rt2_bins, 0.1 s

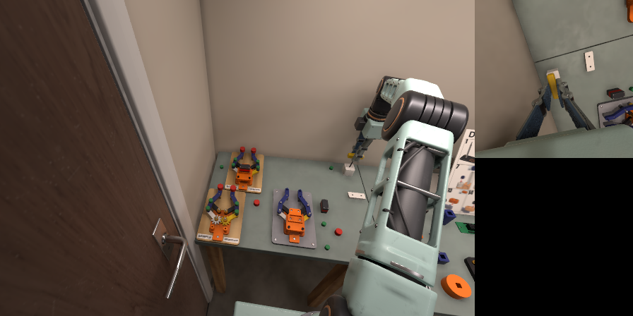R 669 -219 907, 0 0 -100, -100 -1 0, 14. Base. Camera -1 146 1537, 68 10 -73, 14 -99 0

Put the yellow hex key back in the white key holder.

0 128 128 128 128 128 128 202 128 128 128
